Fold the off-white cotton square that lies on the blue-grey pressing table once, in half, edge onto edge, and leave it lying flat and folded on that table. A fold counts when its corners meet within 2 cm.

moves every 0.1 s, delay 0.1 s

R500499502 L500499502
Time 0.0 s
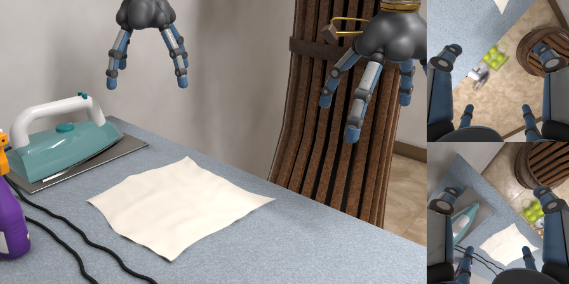C525 R463571499500600500574500433195t500390679i609500679m500609679r391500679e560506534 L574571429500600500426500567195t500610679i610500679m500390679r390500679e671506468

Li503500499r497500499
R500500501 Li513500495r487500495
R500500501 L500499501i523500489r477500489
Li529500483r471500483
Li523500484r477500484
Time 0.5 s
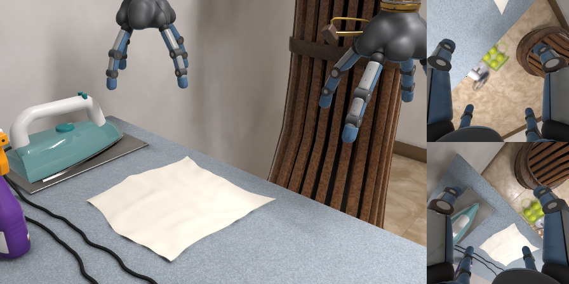C525 R463571499500600500574500433195t500390679i609500679m500609679r391500679e560506534 L574571429500600500426500567195t500610679i631500669m500390679r369500669e671506468

hold
Li507500494r493500494
hold
hold
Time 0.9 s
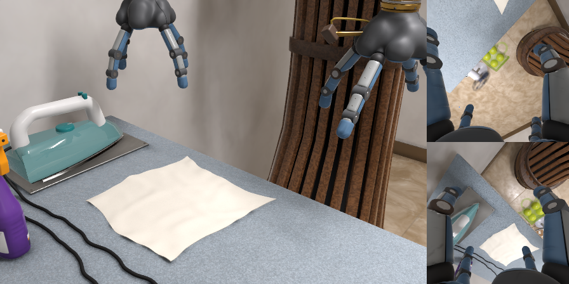C525 R463571499500600500574500433195t500390679i609500679m500609679r391500679e560506534 L574571429500600500426500567195t500610679i646500657m500390679r354500657e671506468

Ri503500499r497500499
Ri513500494r487500494
Ri523500489r477500489
Ri526500486r474500486
Ri522500486r478500486
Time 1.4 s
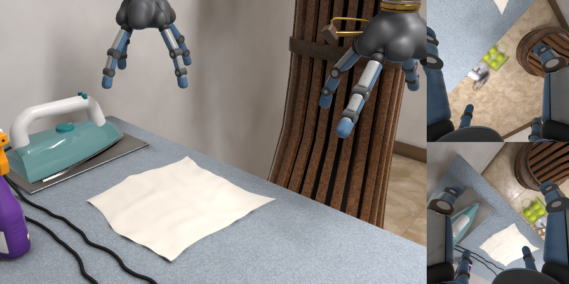C525 R463571499500600500574500433195t500390679i630500669m500609679r370500669e560506534 L574571429500600500426500567195t500610679i646500657m500390679r354500657e671506468

Ri515500488r485500488
hold
Ri505500496r495500496
Rt500501500 Lt500499500m500501500
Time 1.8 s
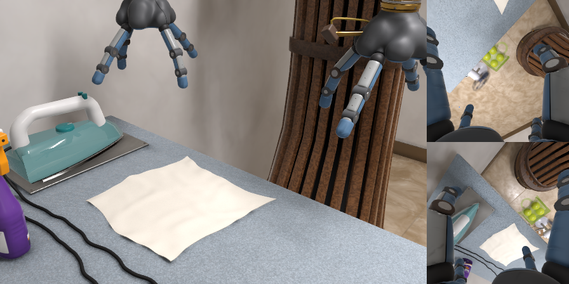C525 R463571499500600500574500433195t500390679i645500658m500609679r355500658e560506534 L574571429500600500426500567195t500610679i646500657m500390679r354500657e671506468

R501499500500503500500t500506500m500494500 Lt500494500m500506500
R503499496500507500500t500511500m500489500 Lt500488500m500512500
R506499492500511500500t500511500m500489500 Lt500489500m500512500
R508499489500514500500t500509500m500489500 Lt500491500m500511500
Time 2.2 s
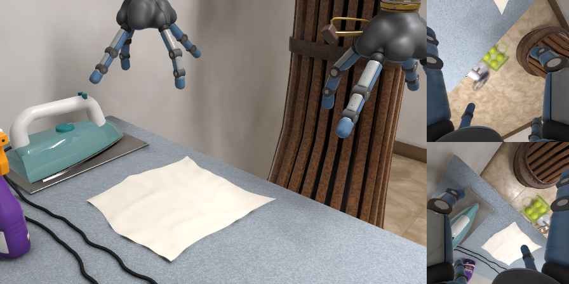C525 R464571497500600500567500426179t500401679i646500658m500599679r354500658e562504532 L574571429500600500426500567178t500599679i646500657m500401679r354500657e671506468

R508498487500516500500t500506500m500489500 Lt500494500m500511500
R507498487500517500500t500505500m500489500e506484485 Lt500495500m500511500
R506499487500517500500t500505500m500489500e505483485 Lt500495500m500511500
R505499487499516500500t500507500m500489500e504485487 Lt500493500m500511500
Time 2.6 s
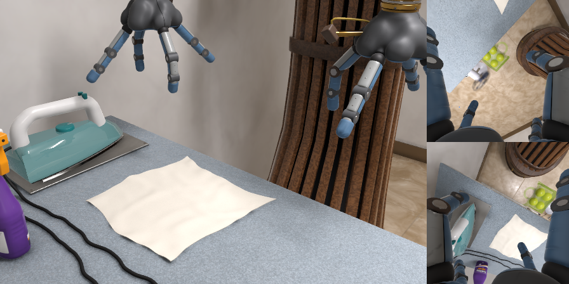C525 R467571491500600501545500411158t500408679i646500658m500586679r354500658e565497527 L574571429500600500426500567157t500591679i646500657m500414679r354500657e671506468

R506499487499515500500t500508500m500489500e504487488 Lt500492500m500511500
R505499488500515500500t500508500m500489500e503487489 Lt500492500m500511500
R505498487500515500500t500508500m500489500e501487489 Lt500492500m500512500
R504499487500515501500t500508500m500489500e501487490 Lt500492500m500512500
